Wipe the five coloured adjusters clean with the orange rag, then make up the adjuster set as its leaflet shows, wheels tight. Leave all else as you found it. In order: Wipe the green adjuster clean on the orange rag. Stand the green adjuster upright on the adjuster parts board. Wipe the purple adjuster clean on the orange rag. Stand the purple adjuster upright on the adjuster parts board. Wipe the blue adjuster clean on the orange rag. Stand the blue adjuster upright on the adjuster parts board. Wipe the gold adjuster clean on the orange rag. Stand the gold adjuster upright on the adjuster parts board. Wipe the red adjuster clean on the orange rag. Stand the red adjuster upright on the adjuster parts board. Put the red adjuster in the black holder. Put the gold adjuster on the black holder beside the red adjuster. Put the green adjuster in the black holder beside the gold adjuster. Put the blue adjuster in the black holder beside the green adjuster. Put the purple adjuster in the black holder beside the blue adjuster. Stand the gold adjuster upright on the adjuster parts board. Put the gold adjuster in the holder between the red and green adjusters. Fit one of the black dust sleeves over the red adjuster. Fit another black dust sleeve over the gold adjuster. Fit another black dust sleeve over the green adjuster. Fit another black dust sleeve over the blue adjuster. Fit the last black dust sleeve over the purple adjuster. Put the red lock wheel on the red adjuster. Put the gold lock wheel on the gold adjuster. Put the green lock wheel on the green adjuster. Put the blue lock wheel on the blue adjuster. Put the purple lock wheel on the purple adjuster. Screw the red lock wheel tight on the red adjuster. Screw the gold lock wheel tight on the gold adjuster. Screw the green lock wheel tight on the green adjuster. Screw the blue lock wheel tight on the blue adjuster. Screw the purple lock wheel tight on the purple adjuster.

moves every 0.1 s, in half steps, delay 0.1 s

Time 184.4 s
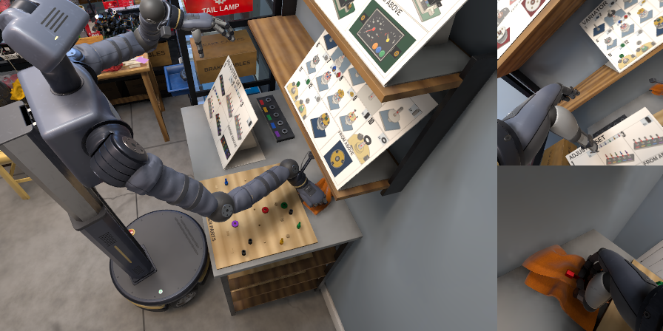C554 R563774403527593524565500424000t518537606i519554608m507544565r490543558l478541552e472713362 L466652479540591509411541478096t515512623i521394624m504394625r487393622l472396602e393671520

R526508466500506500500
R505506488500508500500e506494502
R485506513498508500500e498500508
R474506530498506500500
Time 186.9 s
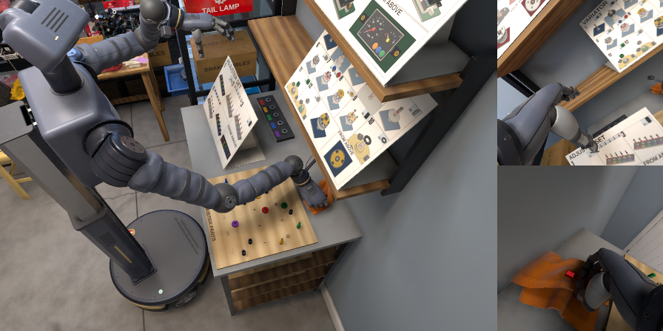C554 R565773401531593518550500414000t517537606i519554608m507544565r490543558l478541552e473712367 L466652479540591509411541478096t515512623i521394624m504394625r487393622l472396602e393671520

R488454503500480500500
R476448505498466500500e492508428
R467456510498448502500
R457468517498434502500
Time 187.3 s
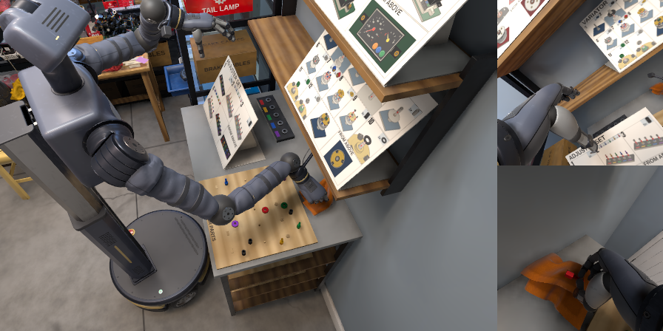C554 R560763402525594524569500428000t517537606i519554608m507544565r490543558l478541552e471713353 L466652479540591509411541478096t515512623i521394624m504394625r487393622l472396602e393671520

R453482519498428502500
R451492519498424502500
R451498521498424502500
R451500521498424502500e506464430
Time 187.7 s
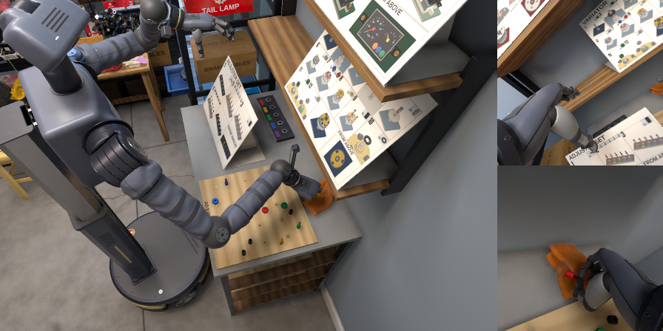C554 R549761407509595531596500474000t517537606i519554608m507544565r490543558l478541552e469711336 L466652479540591509411541478096t515512623i521394624m504394625r487393622l472396602e393671520

R453500519498424500500
R453500517498424500500
R451502519498424500500
R453498521498424500500
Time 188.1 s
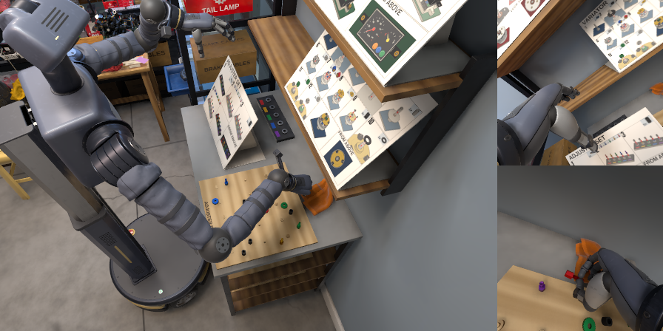C554 R538761411492596528596500529000t517537606i519554608m507544565r490543558l478541552e472702325 L466652479540591509411541478096t515512623i521394624m504394625r487393622l472396602e393671520

R453498521498424500500
R455500521500424500500
R455500521500424498500
R453498521500424498500
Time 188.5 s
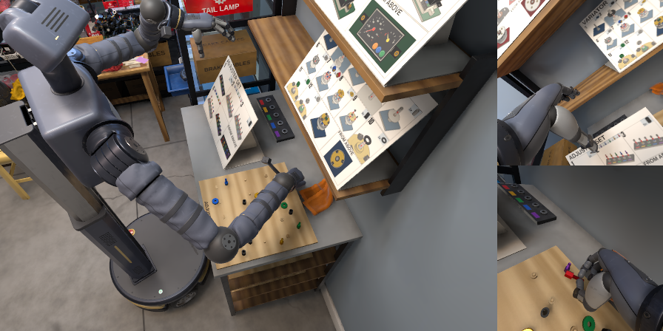C554 R527761415479596518566500575000t517537606i519554608m507544565r490543558l478541552e477696325 L466652479540591509411541478096t515512623i521394624m504394625r487393622l472396602e393671520

R451498523500424498500
R451498523500424498500
R451498523500424498500
R451500523500424498500
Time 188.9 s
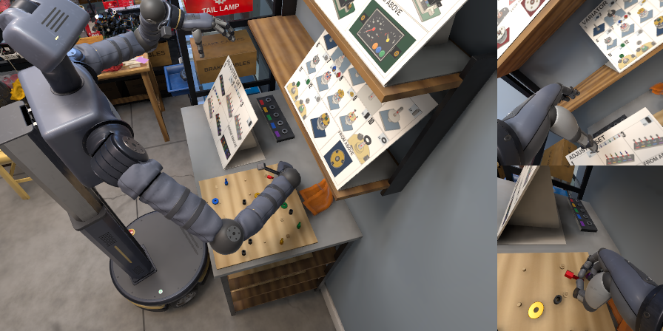C554 R517761419475597505517500599000t517537606i519554608m507544565r490543558l478541552e479697333 L466652479540591509411541478096t515512623i521394624m504394625r487393622l472396602e393671520

R451500523500424496500
R451502523500426496500
R451510521500426498500
R451518519500428498500t501503498i501496498
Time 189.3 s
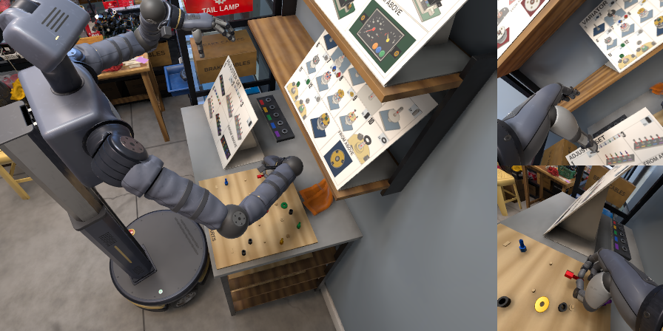C554 R507762423478597491462500593000t517536606i519554608m507544565r490543558l478541552e482699346 L466652479540591509411541478096t515512623i521394624m504394625r487393622l472396602e393671520

R457524517502438498500
R467528514502450498500
R479524509500466498500
R488514505500482500500t500502499i500497499m500500501r500499501l500500501
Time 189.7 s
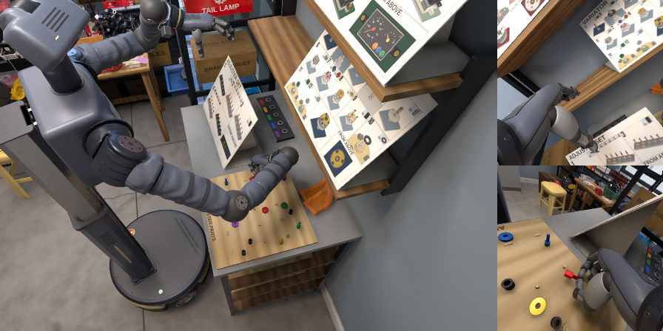C554 R500767426484598485431500572000t518536606i519553608m507544565r490543558l478541552e483701357 L466652479540591509411541478096t515512623i521394624m504394625r487393622l472396602e393671520

R494506500500494500500m500500502r500499502l500499502
R498502500
Rm500500502
R500500500500500500500
hold
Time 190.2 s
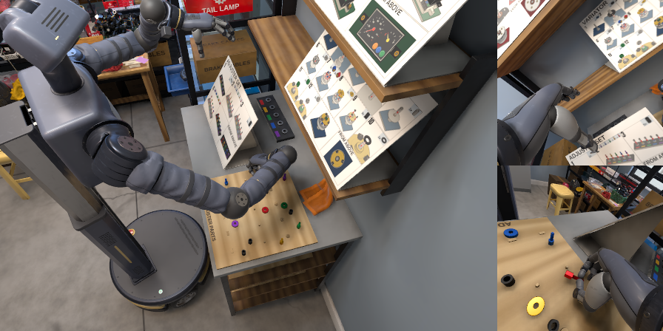C554 R499768426485598484429500570000t517536606i519553609m507544567r490542560l478540554e482701358 L466652479540591509411541478096t515512623i521394624m504394625r487393622l472396602e393671520

R500506500
R500514500
R498520500
R498522500
R500518500
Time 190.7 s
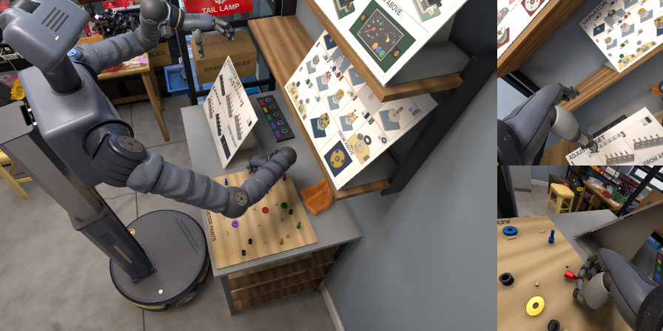C554 R499771426484598484429500570000t517536606i519553609m507544568r490542560l478540554e481702359 L466652479540591509411541478096t515512623i521394624m504394625r487393622l472396602e393671520

R500510500
R500504500
hold
hold
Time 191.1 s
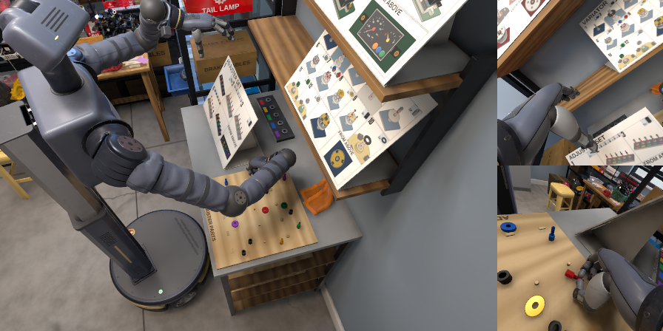C554 R499773426485598485429500570000t518536606i519553609m507544568r490542560l478540554e481703360 L466652479540591509411541478096t515512623i521394624m504394625r487393622l472396602e393671520

hold
Rt500501500i500499500
Rt500499500i500501500
Rt500498500i500502500
Rt500496500i500504500
Rt500495501i499505500
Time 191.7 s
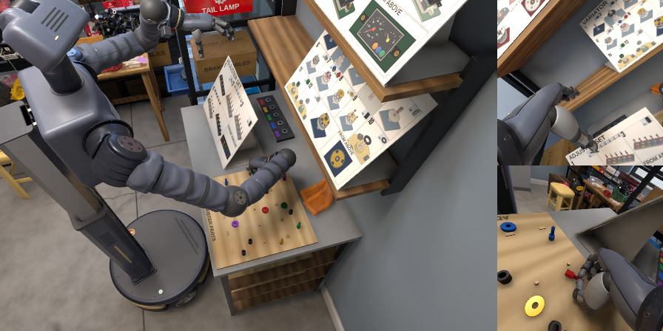C554 R499773426485598484429500570000t518535606i519555609m507544568r490542560l478540554e481703360 L466652479540591509411541478096t515512623i521394624m504394625r487393622l472396602e393671520

Rt500494500i499509499m500500502r500500502l500500502
Rt500498500i499509499m500499505r500498503l500500503
Ri499505499r500498503
Ri500501500m499500504r500499503
